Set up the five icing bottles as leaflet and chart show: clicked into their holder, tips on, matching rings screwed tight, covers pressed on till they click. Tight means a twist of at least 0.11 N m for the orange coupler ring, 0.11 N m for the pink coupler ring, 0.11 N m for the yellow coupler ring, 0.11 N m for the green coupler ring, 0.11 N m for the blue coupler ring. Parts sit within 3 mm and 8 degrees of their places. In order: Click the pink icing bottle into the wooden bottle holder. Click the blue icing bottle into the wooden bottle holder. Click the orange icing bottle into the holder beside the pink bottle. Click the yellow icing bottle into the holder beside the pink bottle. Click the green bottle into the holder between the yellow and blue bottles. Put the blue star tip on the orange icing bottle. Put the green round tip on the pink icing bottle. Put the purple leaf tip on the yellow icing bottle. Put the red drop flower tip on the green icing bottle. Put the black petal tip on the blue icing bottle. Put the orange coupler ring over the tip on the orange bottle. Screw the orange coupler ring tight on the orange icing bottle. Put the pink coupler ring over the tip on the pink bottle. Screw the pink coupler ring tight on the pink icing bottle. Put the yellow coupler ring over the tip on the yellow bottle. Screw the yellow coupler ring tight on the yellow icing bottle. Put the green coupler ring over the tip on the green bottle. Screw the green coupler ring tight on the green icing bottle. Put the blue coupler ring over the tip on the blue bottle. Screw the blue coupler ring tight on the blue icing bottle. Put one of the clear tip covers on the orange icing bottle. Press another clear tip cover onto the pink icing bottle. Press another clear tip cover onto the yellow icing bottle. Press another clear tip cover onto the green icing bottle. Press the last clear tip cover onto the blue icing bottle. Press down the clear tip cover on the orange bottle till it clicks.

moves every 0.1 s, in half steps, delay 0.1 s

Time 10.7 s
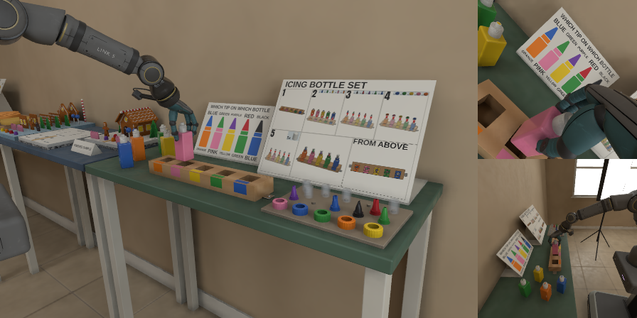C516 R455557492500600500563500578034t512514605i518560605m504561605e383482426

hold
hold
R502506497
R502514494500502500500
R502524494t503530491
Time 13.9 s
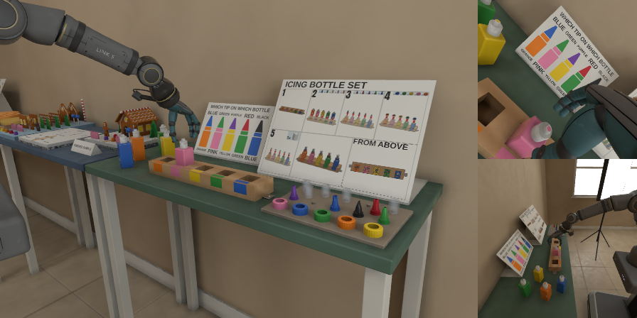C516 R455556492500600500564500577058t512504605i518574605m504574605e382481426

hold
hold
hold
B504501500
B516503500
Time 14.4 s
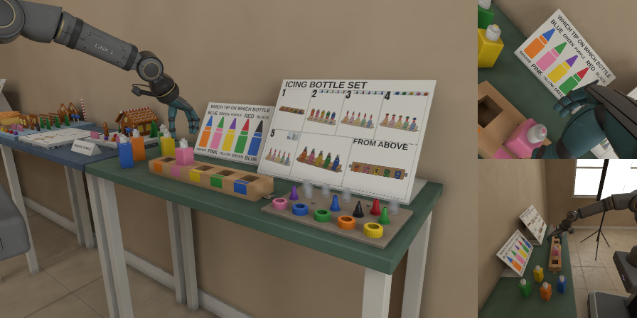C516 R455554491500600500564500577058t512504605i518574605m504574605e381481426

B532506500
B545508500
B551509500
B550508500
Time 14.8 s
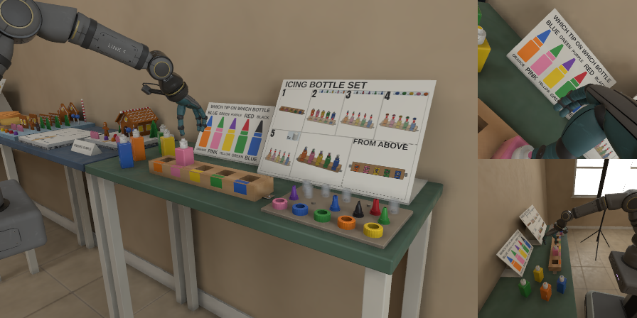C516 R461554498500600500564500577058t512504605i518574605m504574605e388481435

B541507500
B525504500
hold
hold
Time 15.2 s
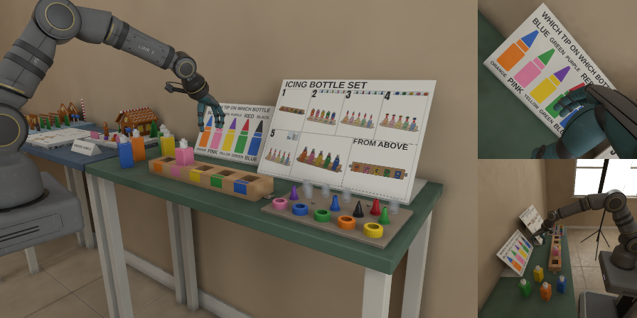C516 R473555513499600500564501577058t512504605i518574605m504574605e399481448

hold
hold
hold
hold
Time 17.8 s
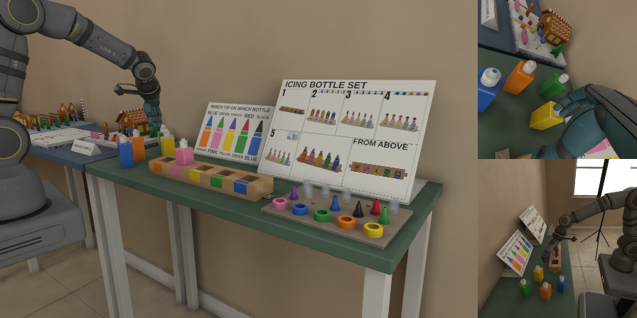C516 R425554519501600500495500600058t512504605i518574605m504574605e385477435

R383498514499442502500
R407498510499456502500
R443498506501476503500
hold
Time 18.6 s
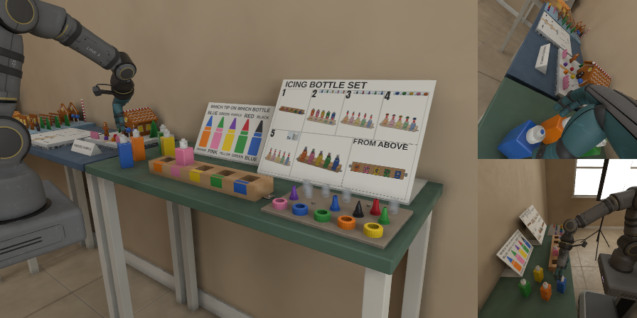C516 R400553522500600500456500590058t512504605i518574605m504574605e382477435

R501518498
R501538498
R503560499500498500500
R503566499t500503500i500498500m500497500
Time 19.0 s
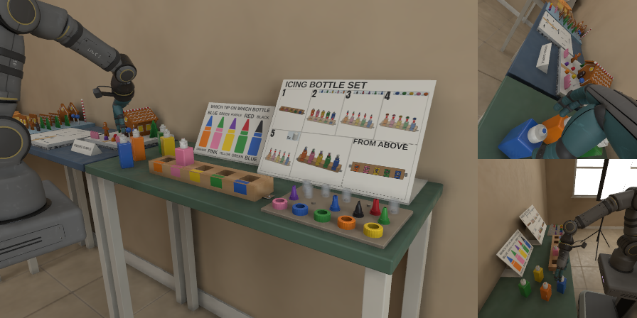C516 R400556522500600500456500590058t512504605i518574605m504574605e383477436

R503566499t500505500i500496500m500495500
R503560499i500496500m500495500
R503540499t500505500i500496500m500495500
Rt500504500i500496500m500495500
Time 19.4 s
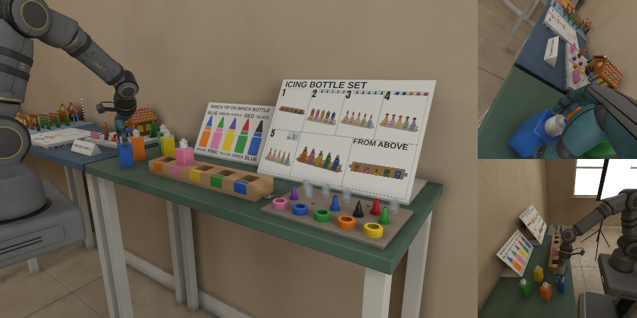C516 R401567522500600500455500589051t512508605i518571605m504570605e387479440

R501506498t500504500i500495500m500495500
Rt500504500i500495500m500495500
R500500500t500504500i500495500m500495500
Rt500504500i500495500m500499500
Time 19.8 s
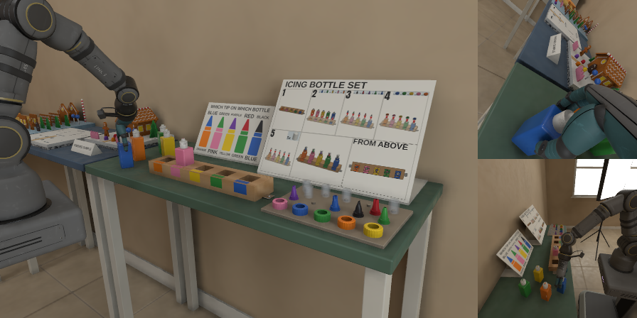C516 R401570522500600500455500589041t512512605i518566605m504565605e388480441

Rt500499500i500495500
Rt500501500i500499500m500499500
Rt501513498i500493499m500495499
R503496499t502525494i500486496m500491497
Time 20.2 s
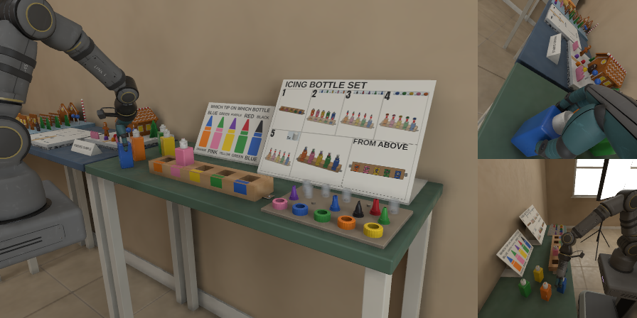C516 R401570522500600500455500589037t512513605i518562606m504563606e388480441

R505476496500502500500t503531491i499481495m500489497
R513452492500506500500i499481494
R535432475500514500500t503530491i499480494m500488497
R561424459500524500500
R582426444499530502500
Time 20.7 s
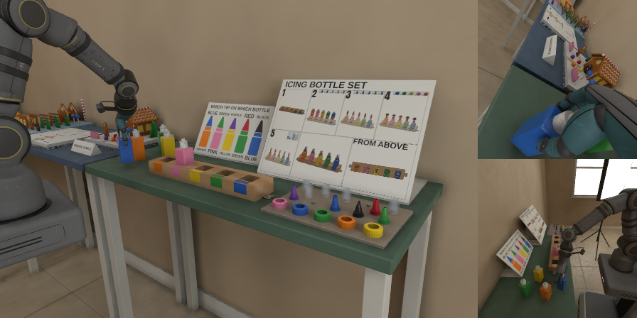C516 R402564521500600500458500591034t513515604i517561605m503562605e385478438

R594430437499532502500
R599436434500532500500
R602438433500532500500
R600438432500534500500
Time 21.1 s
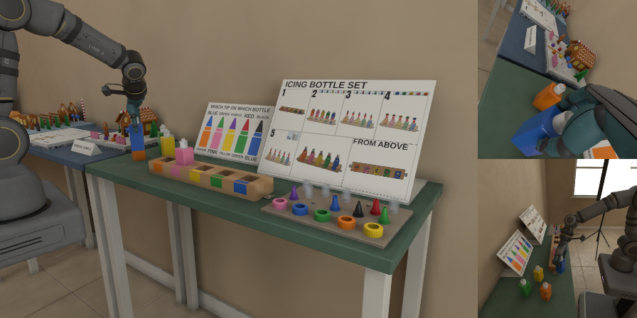C516 R417552511500600500475500597034t513515605i517561605m503561606e381476430

R601438435500534500500
R602440433498534499500
R603446431498534499500
R605462428498534499500
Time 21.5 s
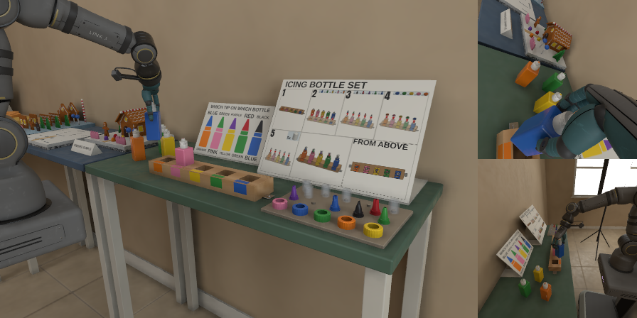C516 R434541499500600500495500600034t513515605i517561605m503561606e380475426

R608480427500534500500
R611494427500532500500
R612504425500532500500t502531490
R611516427500534500500
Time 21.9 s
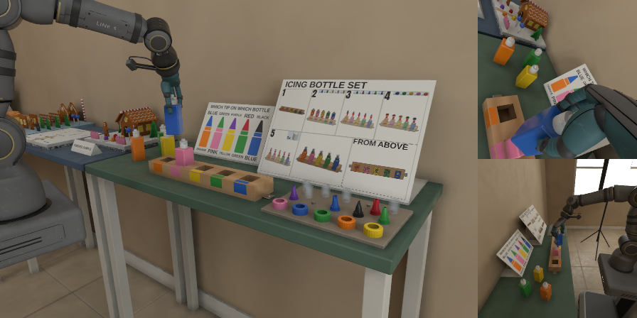C516 R453537487500600500515500599034t513515605i517561605m503561606e383476426

R608530427500534500500
R605542428500534500500
R604546430498534499500
R604548430498534499500
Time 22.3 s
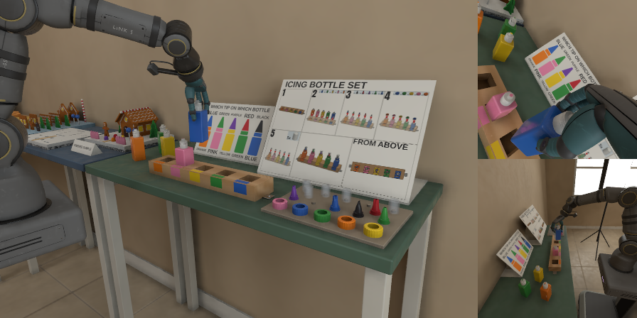C516 R471541475499600500534500594034t513515605i517561605m503562606e392478428

R603548431499534497500
R603548431501532498500
R599548434501532498500
R585544444500526500500
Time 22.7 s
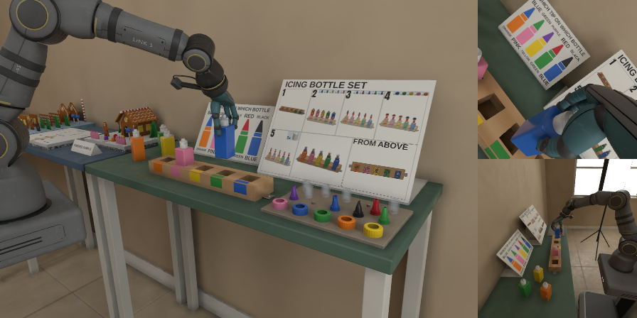C516 R489549463499600500552500586034t513515605i517561605m503562606e403483429

R565538456498520499500e546534506
R538524475
R518510488
R505500496501502498500t501530490m501488496
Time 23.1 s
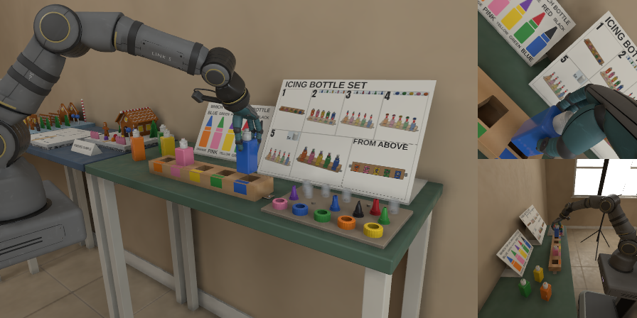C516 R501556454499600500562501578034t513515605i517561605m503562606e412489430

R500498500
hold
R499500502
R502506501500498500500
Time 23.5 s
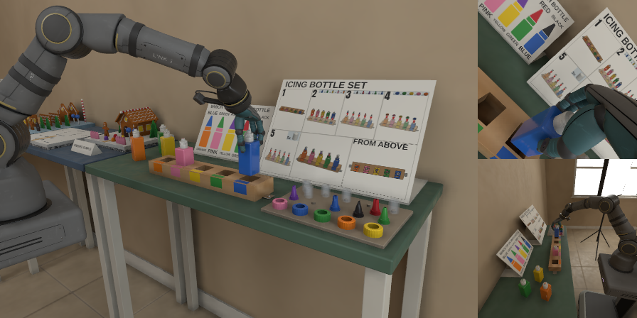C516 R502557454500600500563500578034t511515604i517561605m504562606e412489430

R502514501
R502524501
R500528500
R500534500
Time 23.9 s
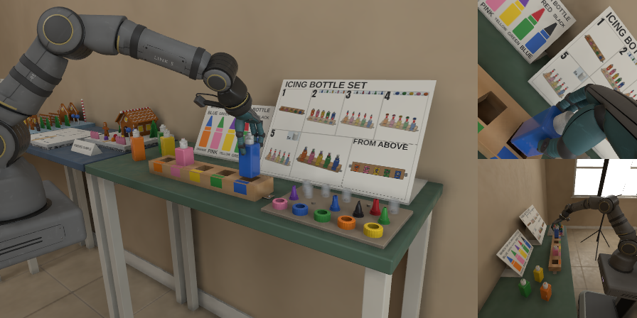C516 R502559454500600500562500578034t511515604i517561605m504562606e413490430

R500536500
R500538500
R500534500t504530491
R500530500
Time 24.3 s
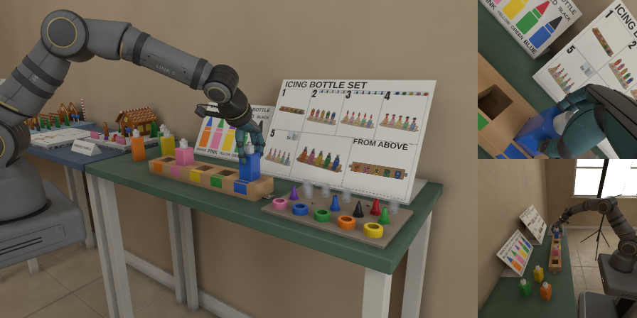C516 R502564454500600500562500578034t511515604i517561605m504562606e415491429

R500522500
R500512500
hold
hold
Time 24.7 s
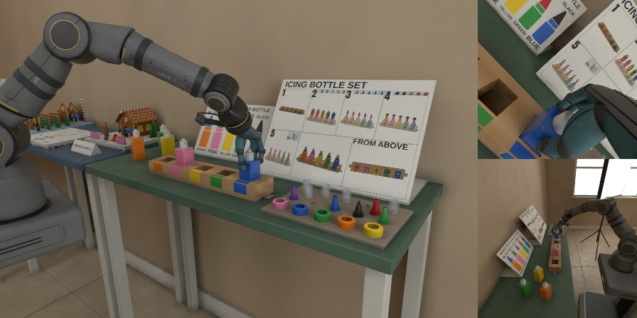C516 R502569454500600500562500578034t512514604i517561605m504561605e416492429

hold
Rt501516497i500490498m500494498
Rt499500500i500499500m500499500
R502502501t500499500i500501500m500501500
R500500500t500499500i500502500m500502500
R500498500t500499500i500502500m500503500
R500490500t500498500i500503500m500503500
R500470500t501493500i500508500m500508500
R498444503t501492500i500511500m500510500
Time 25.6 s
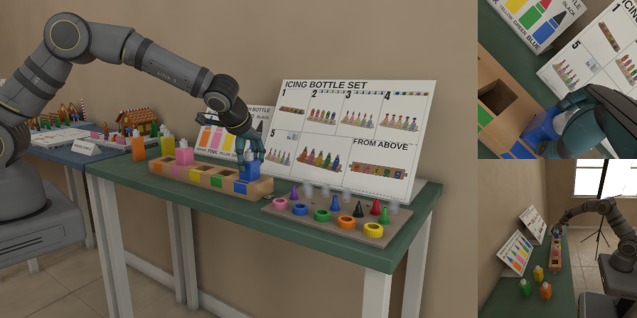C516 R502569454500600500562500578041t512511605i518564605m504564605e416492429

R486422514500504500500t501494500i500508500
R467414531500508500500t500498500
R439436556500510500500
R416466576500512500500i500501500
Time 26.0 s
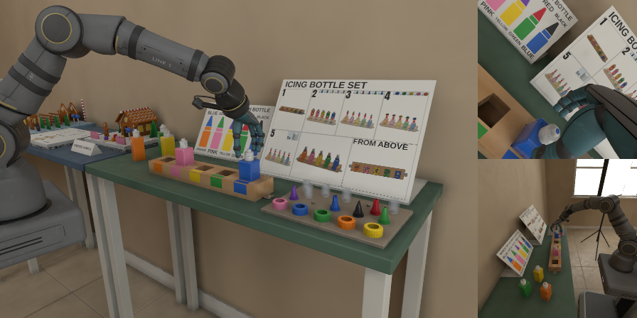C516 R500558456500600500564500577057t513504605i518573605m504574605e411488430

R403490589499512502500
R398498593499512502500
R398500593499512502500
R398500593500512500500
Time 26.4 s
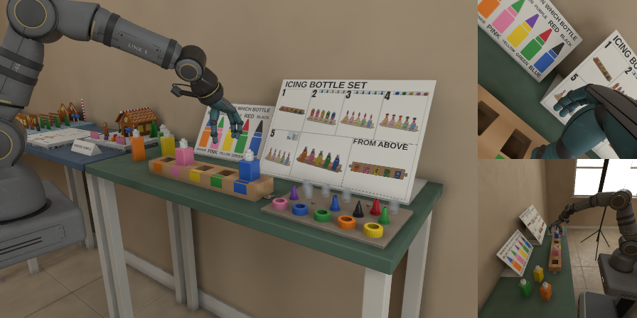C516 R487553468500600500569500573058t513504605i518574605m504574605e397481432

R398500593500512500500
R397500595500510500500
R397498595500510500500
R398498593502512501500
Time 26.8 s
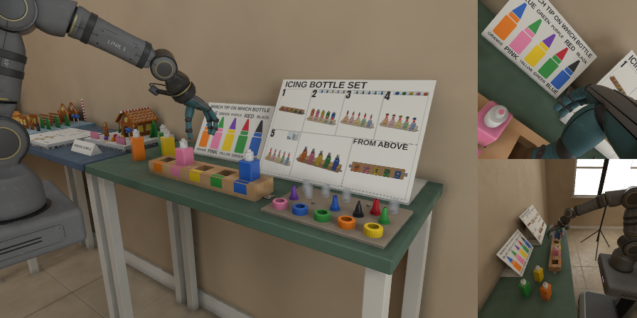C516 R467553486500600499574500567058t513504605i518574605m504574605e386477431

R398500593502512501500
R399500594502512501500
R399500594499512502500
R399500594500514500500
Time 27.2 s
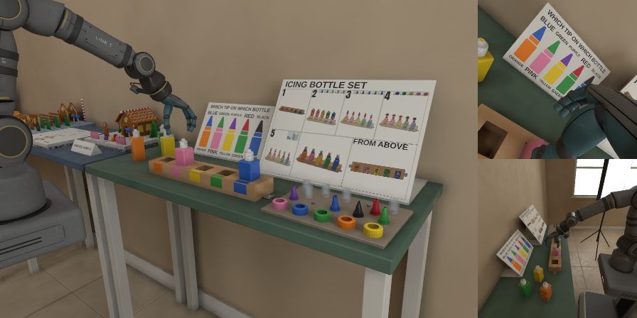C516 R449554502500600500578500562058t513504605i518574605m504574605e380476432

R398502593500514500500
R398502593502512501500
R399502591502512501500
R399502591502512501500
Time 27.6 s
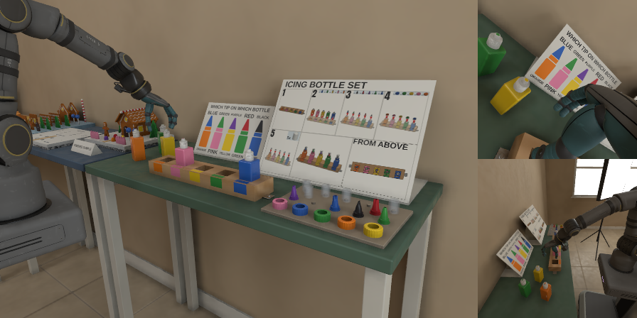C516 R431554518500600499583500556058t513504605i518574605m504574605e378477437

R399502591500512500500e473522563
R402502591500512500500
R415500578
R433500561502506501500
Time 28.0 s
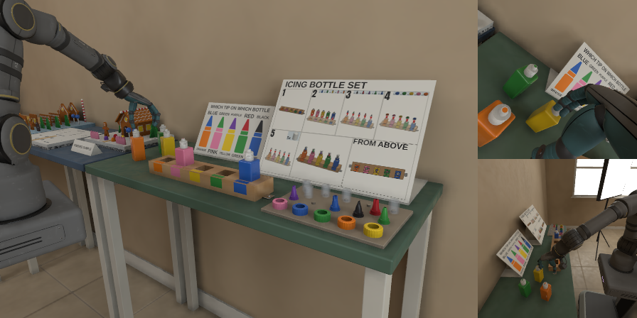C516 R414554534500600499587500550058t513504605i518574605m504574605e374480447

R460500536502504501500
R482500517
hold
hold
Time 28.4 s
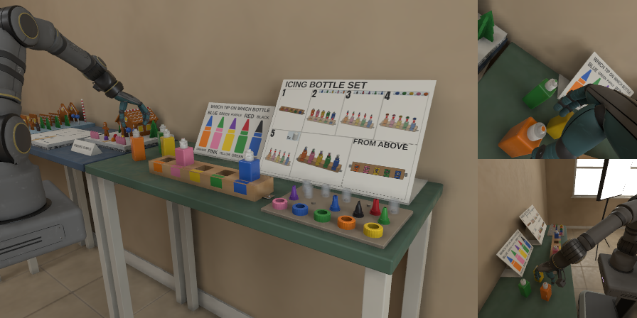C516 R405554542500600500588500547058t513504605i518574605m504574605e371484454

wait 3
R504498498
hold
hold
R506518499500498500500
R507536500500496500500
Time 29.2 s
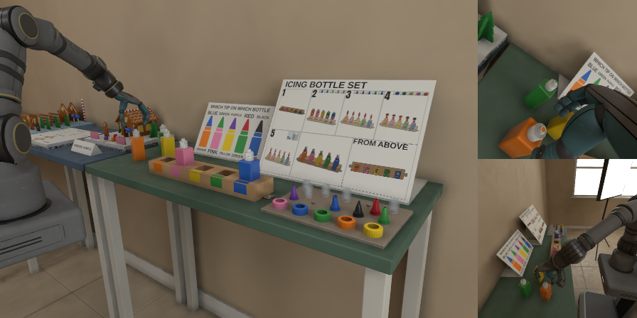C516 R405554542500600500588500547058t513504605i518574605m504574605e371484454

R507556500
R504564501500496500500t500502500i500497500m500497500
R503564499t500504500i500495500m500495500
R501556498t500504500
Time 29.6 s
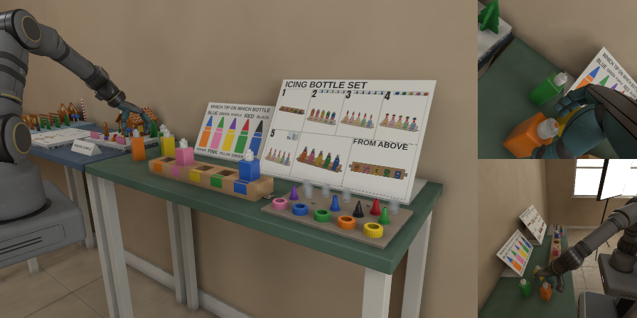C516 R406563543500600500587500549056t513505605i518573605m504573605e371485456

R501538498t500504500i500495500m500495500
Rt500504500i500495500m500495500
R503506499t500504500i500495500m500495500
Rt500504500i500495500m500495500
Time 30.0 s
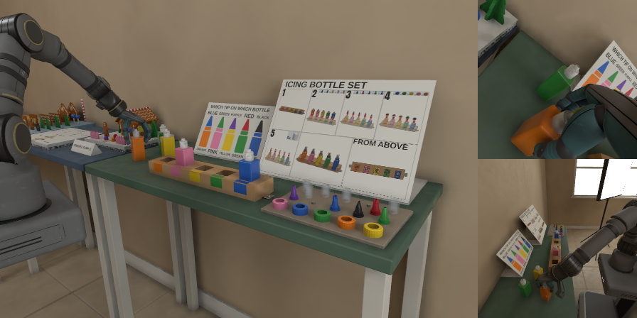C516 R405570543500600500587500549045t513510605i518567605m504567605e370487459

Rt500504500i500495500m500495500
Rt500504500i500495500m500495500
Rt500499500i500497500m500497500
Rt501511499i500494499m500497499
Rt502523495i500487497m500494498
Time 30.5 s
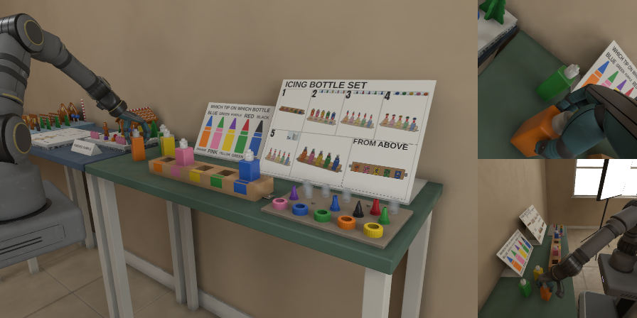C516 R406570543500600500587500549038t513512605i518562606m504562606e370487459

Rt502532491i499482495m500491497
Rt502530491i499482494
R502486497500498500500t502531490i499479493m500488496
R506464494500496500500t503530491
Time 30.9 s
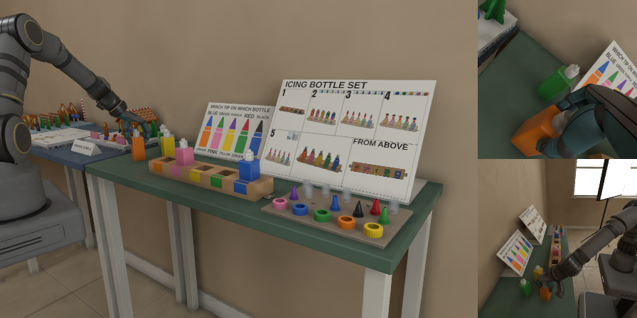C516 R406570543500600500587500549034t513515604i517561605m504562605e370487459

R521446475500492500500i500479494
R546442449500484500500
R568450423500478500500
R582460408500474500500
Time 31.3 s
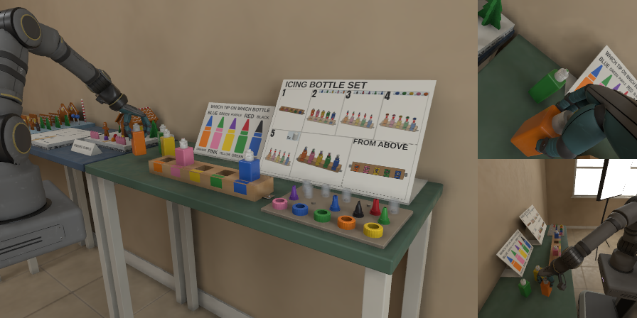C516 R408563539500600500585500553034t513514605i518561605m504561605e372483453

R586470403500474500500
R589478401500474500500
R589486401500474500500
R589490401500474500500
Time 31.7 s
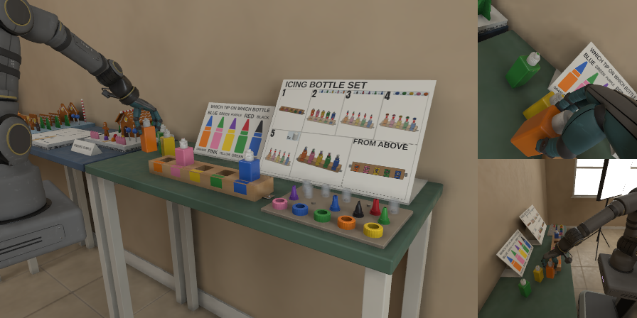C516 R421558526500600500577500564034t513514605i519561605m504561605e377477439

R581494410498476499500
R570496424498480499500
R550498447498486499500
hold
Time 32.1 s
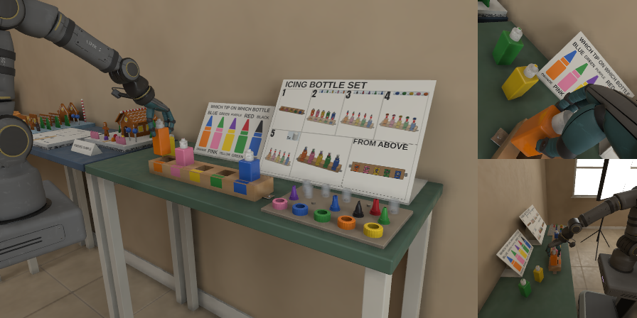C516 R436556508500600500565500576034t513514605i519561605m504561605e379475430

hold
hold
R501498498
hold
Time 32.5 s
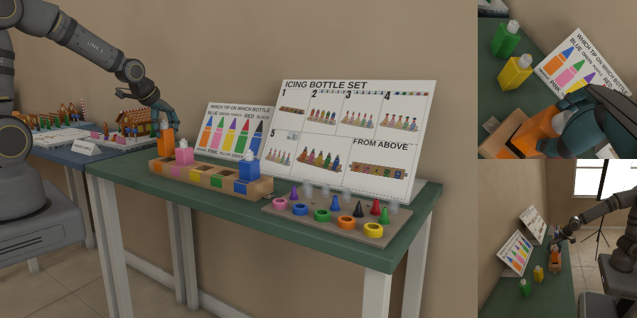C516 R440556504500600500563500578034t513514605i519561605m504561605e379475429

R501504498
R502512497
R502522497
R502526497
R501532498
